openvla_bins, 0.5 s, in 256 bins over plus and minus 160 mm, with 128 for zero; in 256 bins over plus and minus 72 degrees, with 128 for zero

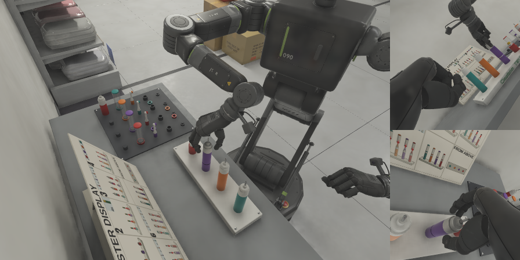R 40 55 791, -2 70 72, -100 5 -7, 42, tips 15 18 124, 23 76 126, 7 75 125, -10 39 65, -21 39 58. L 375 174 711, -80 49 35, 60 65 46, 0, tips 35 -65 102, 21 -42 64, 6 -40 64, -10 -38 59, -22 -37 55. Base. Camera 741, 2 -70 -72

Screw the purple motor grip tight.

128 129 128 129 76 74 112 128 128 128 128 128 128 128 128 128 128 129 128 128 128 128 128 128 128 128 128 128 0 128 128 128 128 128 128 128 128 128 128 128 128 128 128 128 128 128 128
